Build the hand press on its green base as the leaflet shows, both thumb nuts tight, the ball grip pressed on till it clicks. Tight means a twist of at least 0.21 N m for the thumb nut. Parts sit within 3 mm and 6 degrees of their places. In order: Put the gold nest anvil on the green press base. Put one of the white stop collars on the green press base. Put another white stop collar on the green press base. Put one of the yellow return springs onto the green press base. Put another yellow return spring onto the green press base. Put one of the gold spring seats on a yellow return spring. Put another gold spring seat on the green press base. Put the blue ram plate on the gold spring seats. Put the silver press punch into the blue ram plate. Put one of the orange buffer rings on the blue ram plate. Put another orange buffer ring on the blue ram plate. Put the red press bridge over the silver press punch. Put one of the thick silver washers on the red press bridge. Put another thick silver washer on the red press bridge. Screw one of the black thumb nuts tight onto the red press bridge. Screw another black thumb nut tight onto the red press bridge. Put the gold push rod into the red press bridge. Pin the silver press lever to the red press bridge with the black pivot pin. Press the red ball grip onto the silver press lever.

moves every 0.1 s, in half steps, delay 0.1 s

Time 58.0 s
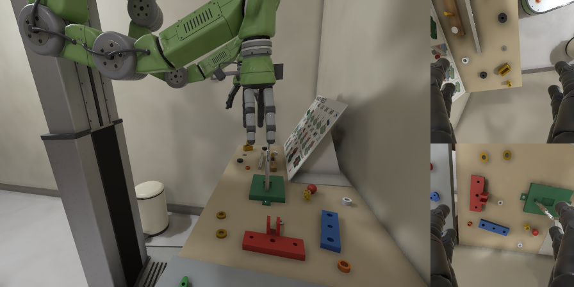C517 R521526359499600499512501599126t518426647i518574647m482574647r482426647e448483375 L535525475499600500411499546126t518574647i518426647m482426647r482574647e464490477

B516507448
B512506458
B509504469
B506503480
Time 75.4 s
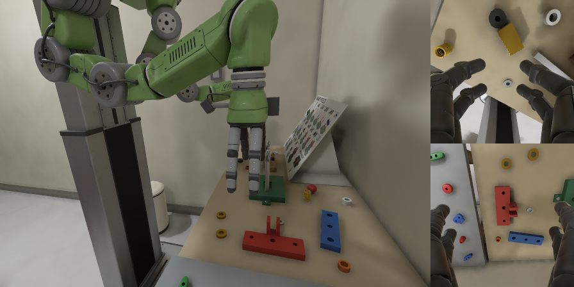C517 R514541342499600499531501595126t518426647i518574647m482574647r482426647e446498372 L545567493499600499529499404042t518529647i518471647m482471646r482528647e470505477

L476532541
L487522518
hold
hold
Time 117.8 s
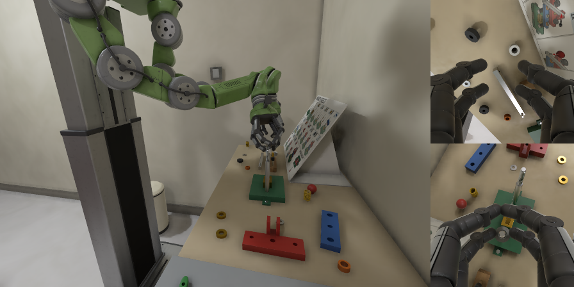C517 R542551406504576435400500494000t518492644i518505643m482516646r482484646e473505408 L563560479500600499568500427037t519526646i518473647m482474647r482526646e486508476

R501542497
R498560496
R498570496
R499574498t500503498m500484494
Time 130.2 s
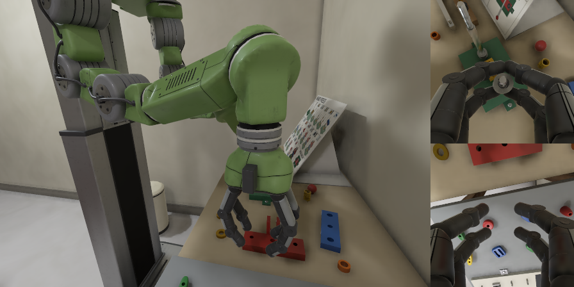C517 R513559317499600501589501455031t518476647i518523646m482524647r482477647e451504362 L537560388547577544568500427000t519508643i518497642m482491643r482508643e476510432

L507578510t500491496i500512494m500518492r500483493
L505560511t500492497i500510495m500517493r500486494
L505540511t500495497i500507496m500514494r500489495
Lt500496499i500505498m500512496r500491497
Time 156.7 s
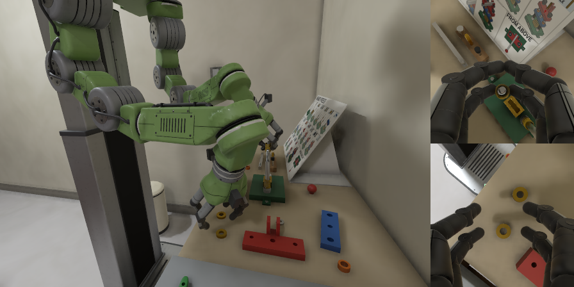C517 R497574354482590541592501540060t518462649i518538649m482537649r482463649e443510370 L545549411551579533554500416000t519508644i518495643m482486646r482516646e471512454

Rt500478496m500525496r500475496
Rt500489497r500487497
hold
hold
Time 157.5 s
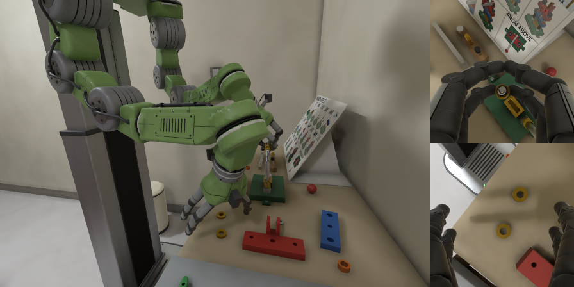C517 R497574354482590541592501540126t518427647i518573647m482572647r482427647e443510370 L545549411552579533554500416000t519508644i518496642m482486646r482516646e471512454

R499504503t500509499i500490499m500489499r500511499 L499526503m500520491
R499504503t500506500i500490500m500489500r500511500 L498536501i500508496m500519491
Rt500505500i500490500m500488500r500511500 L498544501
R498502501t500505500i500489500m500487500r500512500 L497548499
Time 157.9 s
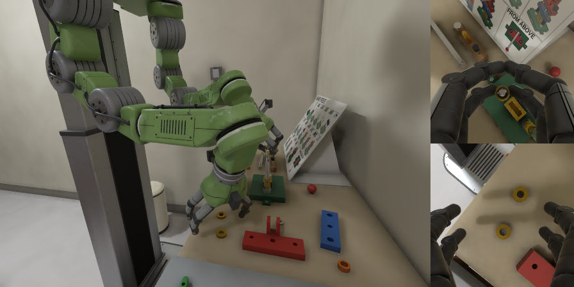C517 R497575354482590541592501540100t518442647i518558647m482556646r482443647e443511370 L546556411551579533554500416000t519508643i518496642m482487645r482515646e470514454

R498502501t500506499i500489499m500488497r500511499 L496550502
R498502501t500507500i500489497m500488492r500512495 L496550500
Rt500508500i500488491m500487486r500512489 L497548499
Rt500509498i500487485m500488487r500513485 L497536499
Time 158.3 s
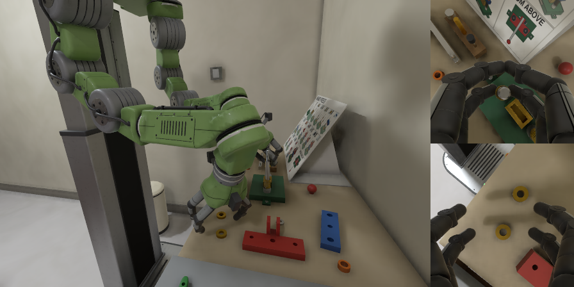C517 R497576354482590540592501540081t518449646i518545646m482541643r482456645e443511370 L546565411551579534554500416000t519508643i518496642m482487645r482515646e470517455

Rt500509495i500489487m500489492r500511489 L496522502
Rt500509491i500490492m500497497r500509494 L497510499
Rt500510488i500497497m500497499r500503498 L497502499
Rt500511489i500496499m500498499r500503499
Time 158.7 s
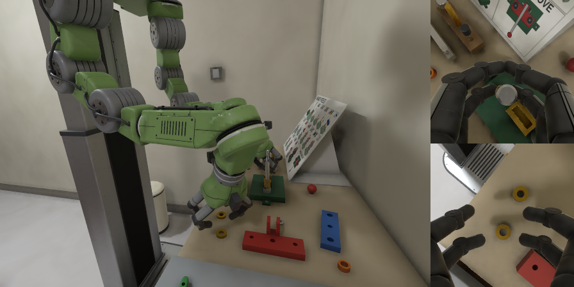C517 R497576354482590540592501540054t518461641i518530631m482528631r482471631e443511370 L546570411552579533554500416000t519508643i518496642m482487645r482515645e470518455

Rt500509493m500498500
Rt500503501m500498500r500502500
Rt500499503i500493498m500493498r500507498
Rt500502499i500499500m500499500r500500501
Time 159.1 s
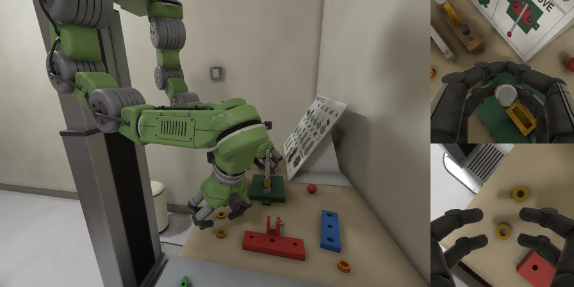C517 R497576354482590540592501540039t518471633i518526630m482526631r482474630e443511370 L546571411552579533554500416000t519508643i518496642m482487645r482514645e470518455

Rr500499501
Rm500503501r500497501
hold
hold
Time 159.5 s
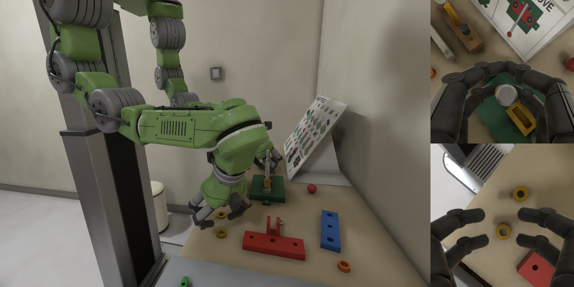C517 R497576354482590540592501540036t518474631i518525630m482526630r482474631e443511370 L546571411552579533554500416000t519508643i518496642m482487645r482514645e470518455

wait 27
R500522500
R500542500
R500540500
R500524500t500504500i500498500m500497500r500503500
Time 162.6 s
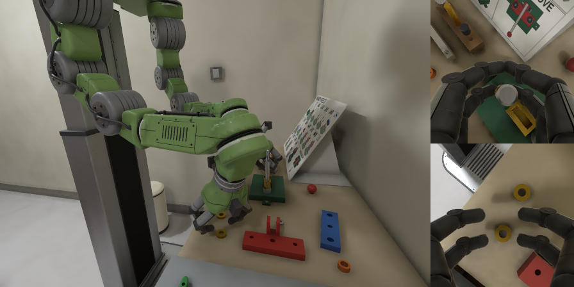C517 R497580354481589541592501540036t518474631i518525630m482526630r482474631e443513369 L546571411552579533554500416000t519508643i518496642m482487645r482514645e470518455

R500512500t500509500i500492500m500492500r500508500
R499506503t500512500i500488500m500488500r500512500
R499502503t500510500i500489500m500489500r500511500
Ri500495500m500495500r500505500
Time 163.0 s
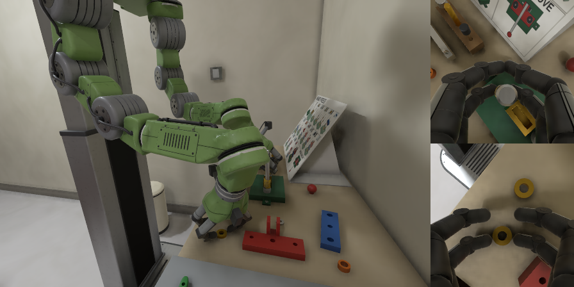C517 R497584354481589541592501540021t518482631i518519630m482519631r482481631e444515369 L546571411552579533554500416000t519508643i518496642m482487645r482514645e470518455

Rt500499500i500497500m500500499r500501499
Rt500499500
Rt500497499m500496498r500503498
Rt500501498i500496498m500492497r500507497
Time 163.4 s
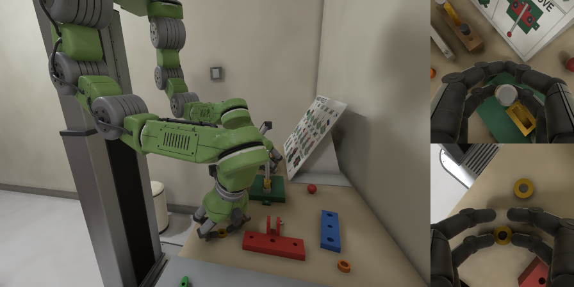C517 R497584354482590540592501540011t518486631i518513630m482518631r482482631e444515369 L546571411552579533554500416000t519508643i518496642m482487645r482514645e470518455

Rt500503497i500493496m500489495r500510495
Rt500504498i500492496m500488495r500512495
Ri500495497m500488494
hold
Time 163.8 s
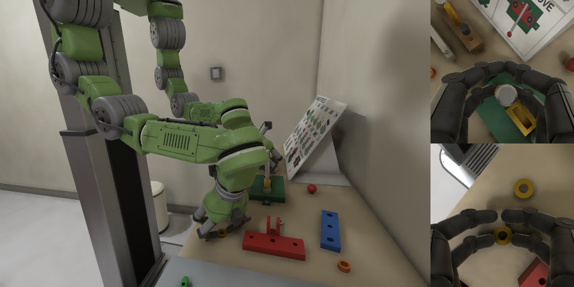C517 R497584354482590540592501540002t518488628i518506627m482518631r482482631e444515369 L546571411552579533554500416000t519508643i518496642m482487645r482514645e470518455

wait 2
Lt500496498i500506497m500517493r500483493
Ri500500501 Lt500503501i500497501m500508497r500492497
Lt500511503i500486504m500496500r500503500
Lt500514503i500481505m500491501r500508501
Lm500491501r500509501
Ri500500499 Lm500493501
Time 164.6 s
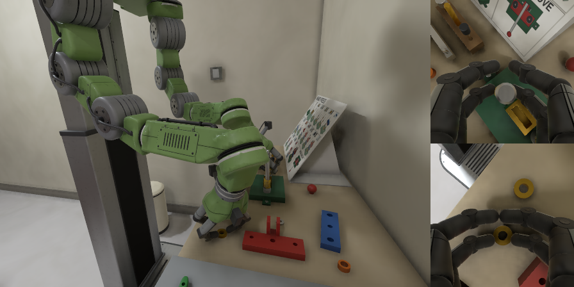C517 R497584354482590540592501540000t518489628i518505627m482518631r482483631e444515369 L545570411551579533554500416021t519520646i518483646m482481646r482519646e470518455

Lm500497500r500503500
hold
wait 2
R498488501499500498500 L498486501
R501468502 L498462501
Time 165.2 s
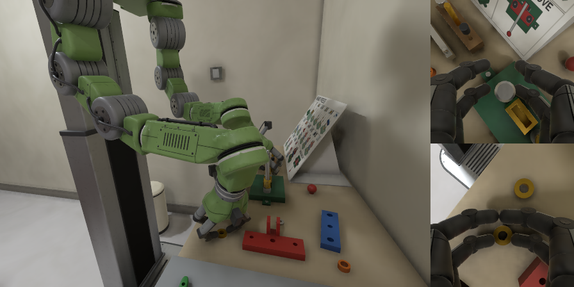C517 R497584354482590540592501540000t518489628i518505626m482518631r482483631e444515369 L545570411551579533554500416030t519523646i518477647m482477646r482523646e470518455

R501440502499500498500 L496436502
R500414504499500498500 L497414504
R505398511497500495500 L497402504
R520394526495500487500t500503500i500498501m500492498r500507498 L499398503
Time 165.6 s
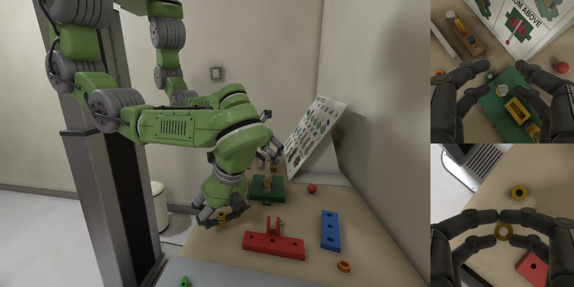C517 R497573354483590540592500540000t518489628i518505626m482511628r482489628e442510370 L545559411552579533554500416030t519523646i518477647m482477646r482523646e470515455

R538406544497500486500t500499503i500507505m500504504r500495504 L503418519497500508500
R559430564 L511460553488500524500
R575448579504498503500m500505503e548472498 L519502582478498536500
R581456585505498506500r500498501e565474496 L523534596473498540500
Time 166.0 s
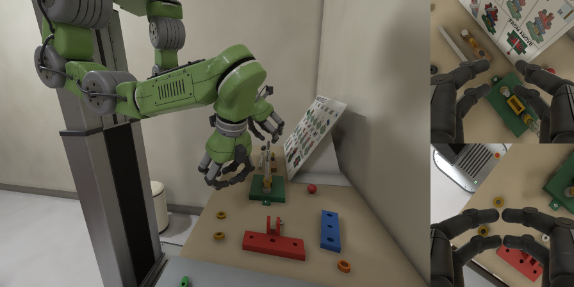C517 R505555362491592537592494539004t518489630i518509630m482509629r482490630e441501373 L546543415546584529554500416030t519523646i518477647m482477646r482523646e471510456

R582456584505500506500 L524548597472500543500
R580458583 L524554597472500543500
R574460581 L521550590473500540500
R571460579502500499500 L519542578477500534500
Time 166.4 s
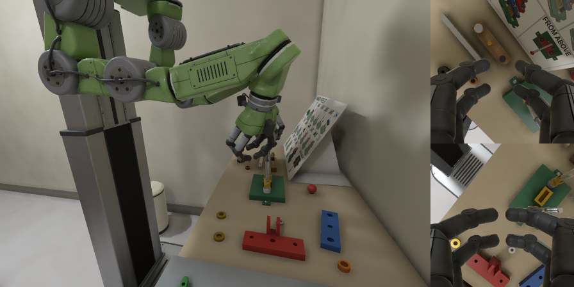C517 R521546379486591539592497540008t518488631i518512631m482512630r482488630e455495373 L550553434518598512554500416030t519523646i518477647m482477646r482523646e474510465

R559474564504500503500 L514528555485500523500
R538502539503502505500 L507514528493500513500
R517520516501502506500
R504516503
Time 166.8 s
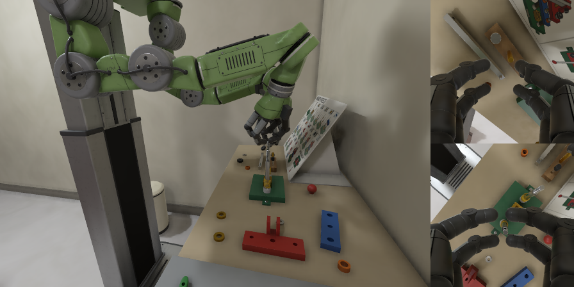C517 R534542392483590540592499540008t518488631i518512631m482512630r482488630e467490375 L553559445499600499554500416030t519523646i518477647m482477646r482523646e480510467

R497504499500500500500
hold
R497498499
R491496491501500497500t500495500i500505500m500505500r500495500
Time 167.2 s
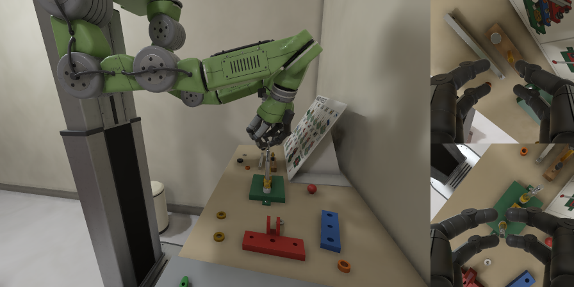C517 R534544392482590540592501540008t518488631i518512631m482512630r482488630e468491376 L553559445499600499554500416030t519523646i518477647m482477646r482523646e480509467

R477492476500500491500t500489501i500510500m500510500r500490500
R455498455501500488500t500486501i500513500m500513500r500487500e445520489
R435512437499500494500i500510500r500490500e440524488 Le500496500
R425526426t500495500
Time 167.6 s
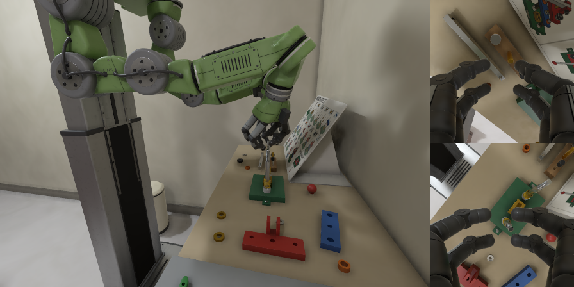C517 R530543388486591540592496540026t518478632i518520631m482520630r482480631e462493375 L553559445499600499554500416030t519523646i518477647m482477646r482523646e480510467

R421532423499500498500
R418536422497500495500t500500499m500501500e435532495 Le502498499
R420536421495500494500e435536499 Le502496499
R422538421496500496500
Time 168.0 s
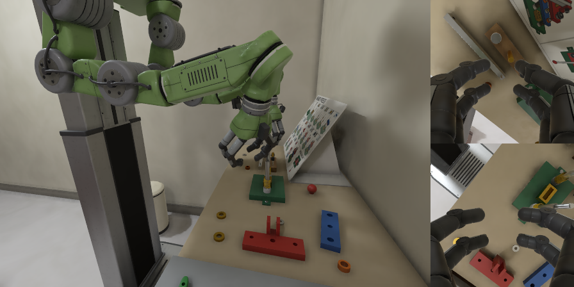C517 R515549372490591540592493539036t518473631i518526631m482525630r482474631e448498373 L553559445499600500554500416030t519523646i518477647m482477646r482523646e480509467

R426544421496498500500
R437558433497498508500
R458582461502500517500e509520487
R477592485505500518500
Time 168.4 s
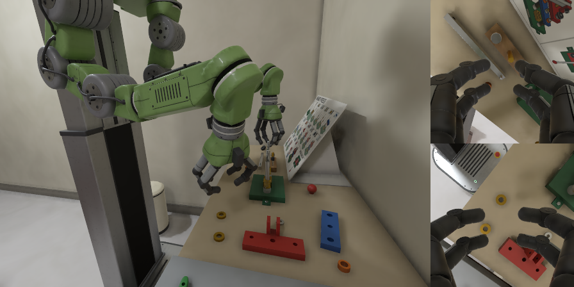C517 R500559357490592538592493540036t518474631i518526631m482526630r482474631e440504372 L553559445500600499554500416030t519523646i518477647m482477646r482523646e480508467

R491582496504500512500
R497558499
R498528501498500501500
hold
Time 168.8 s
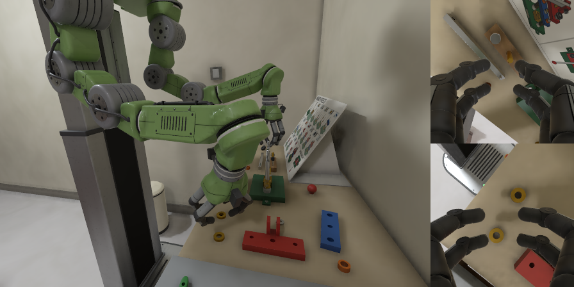C517 R497575354482589541592500540036t518474631i518526631m482526630r482474631e443509370 L553559445499600500554500416030t519523646i518477647m482477646r482523646e480508467

R498498501
hold
hold
hold
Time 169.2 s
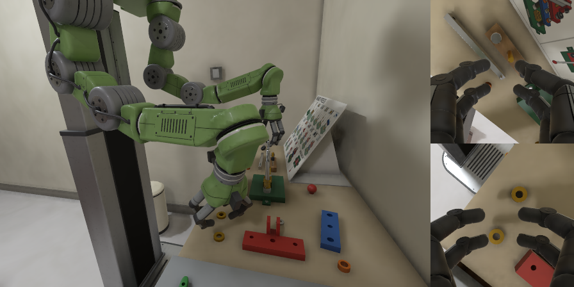C517 R497576354482590540592501540036t518474631i518526631m482526630r482474631e443510370 L553559445500600500554500416030t519523646i518477647m482477646r482523646e480508467

R501500502
R501500502
hold
hold
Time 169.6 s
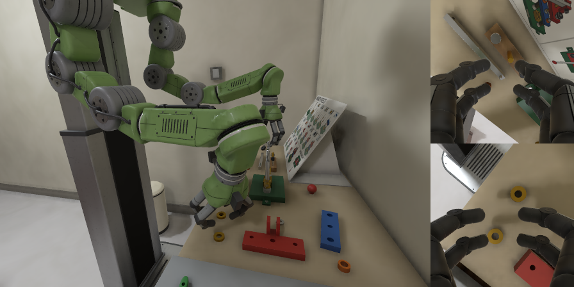C517 R498576354482590540592501540036t518474631i518526631m482526630r482474631e443510370 L553559445500600500554500416030t519523646i518477647m482477646r482523646e480508467

R490520489
R482538482
R486540485
R495528494t500504500i500497500m500497500r500503500
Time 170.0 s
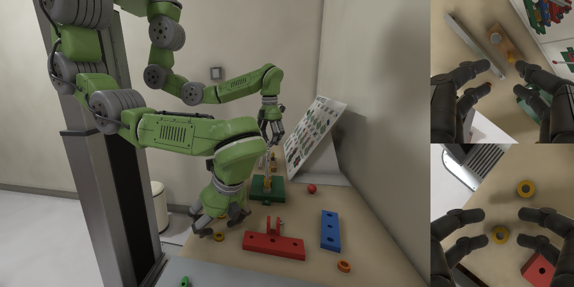C517 R496581352482590540592501540036t518474631i518526631m482526630r482474631e443512369 L553559445500600500554500416030t519523646i518477647m482477646r482523646e480508467

R499516498t500509500i500491500m500492500r500508500
R498508501t500512500i500488500m500488500r500512500
Rt500510500i500489500m500489500r500511500
R498500501500500500500t500506500i500495500m500495500r500505500
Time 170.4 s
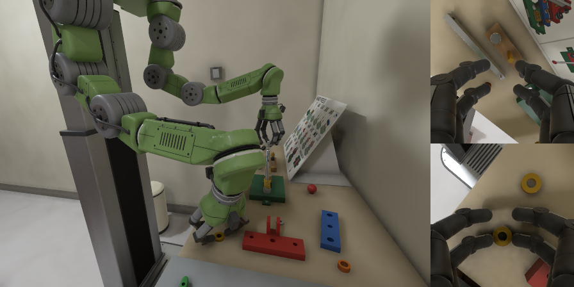C517 R495584352482590540592501540017t518484631i518517631m482518631r482482631e443514369 L553559445500600500554500416030t519523646i518477647m482477646r482523646e480508467

Rt500494499i500499498m500498498r500502498
Rt500494498i500498497m500494496r500506496
Rt500498498i500494496m500491495r500509495
Rt500502498i500494497m500489495r500510495
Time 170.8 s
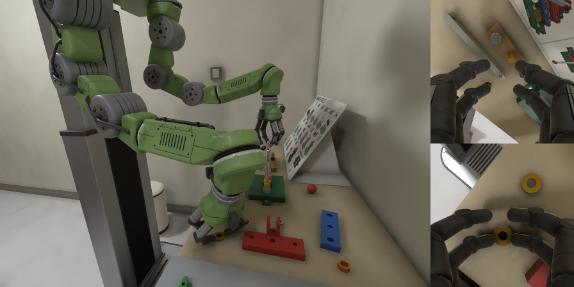C517 R495584352482590540592501540015t518481629i518513629m482518631r482482631e443514369 L553559445500600500554500416030t519523646i518477647m482477646r482523646e480508467

hold
hold
hold
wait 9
R498494501
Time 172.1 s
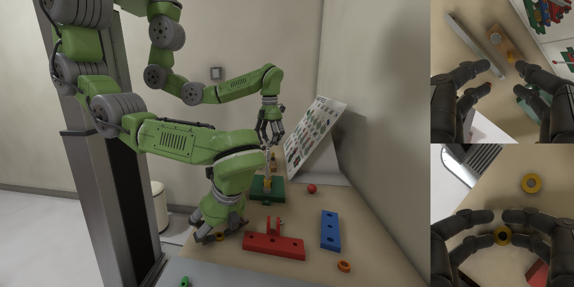C517 R495584352482590540592501540008t518484628i518507626m482518631r482482631e443514369 L553559445500600500554500416030t519523646i518477647m482477646r482523646e480508467

R498490501
R497484499
R497482499
R498480501
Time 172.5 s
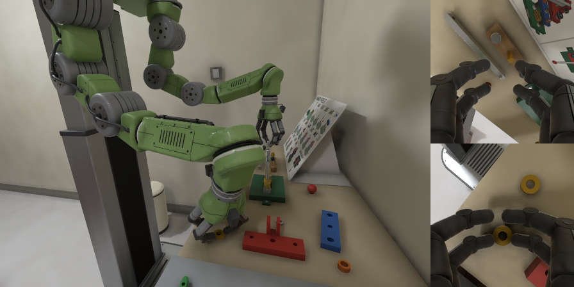C517 R495582351482590540592501540008t518484628i518507626m482518631r482482631e443513369 L553559445499600500554500416030t519523646i518477647m482477646r482523646e480508467

R500482500
R498488501
hold
hold
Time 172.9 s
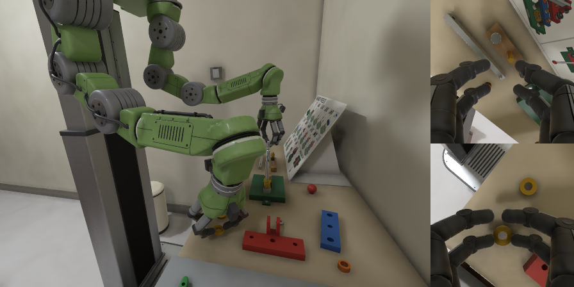C517 R495579351482590540592501540008t518484628i518507626m482518631r482482631e443511369 L553559445499600500554500416030t519523646i518477647m482477646r482523646e480508467

hold
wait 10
R499472503499500498500
R498442505498500496500
R504412509496500493500
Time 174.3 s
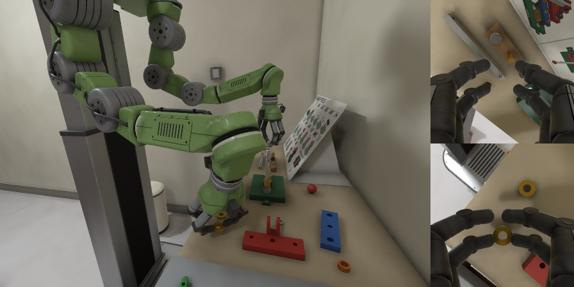C517 R495576352483590540592500540008t518484628i518507626m482518631r482482631e443510369 L553559445499600500554500416030t519523646i518477647m482477646r482523646e480508467

R513402521495500489500
R535414538496500488500
R556434557501500493500e516480505 Le502498499
R571450570504500500500e539484498
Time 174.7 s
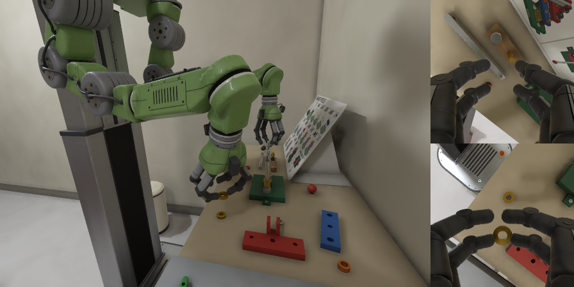C517 R500559357489592537592495539008t518484628i518507626m482518631r482482631e439502372 L553559445500600500554500416030t519523646i518477647m482477646r482523646e480508467

R574458572505500506500e555480495
R574460577
R571460579504500503500
R569458579504500498500
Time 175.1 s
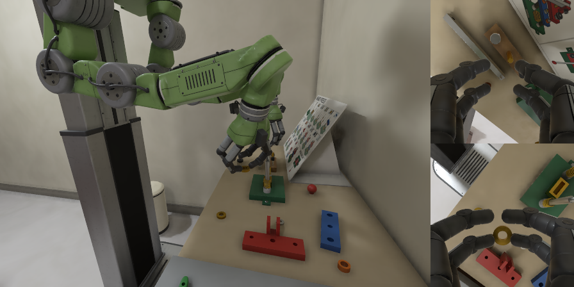C517 R518549374486591539592497540008t518484628i518507626m482518631r482482631e452496372 L553559445499600500554500416030t519523646i518477647m482477646r482523646e480508467

R570460577
R568464573502500499500
R563470567502500504500
R542494544501500506500
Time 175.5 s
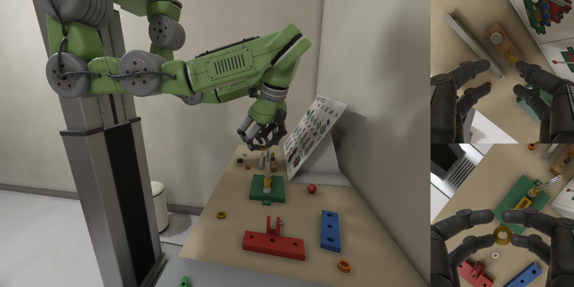C517 R530542388486591540592497540008t518484628i518507626m482518631r482482631e461493374 L553559445500600500554500416030t519523646i518477647m482477646r482523646e480508467

R521518519501502506500
R504520504500502504500
hold
hold
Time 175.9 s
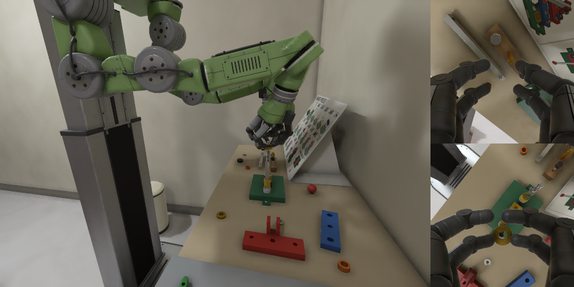C517 R535545392481590540592501540008t518484628i518507626m482518631r482482631e469491375 L553559445499600500554500416030t519523646i518477647m482477646r482523646e479508468

hold
hold
hold
hold
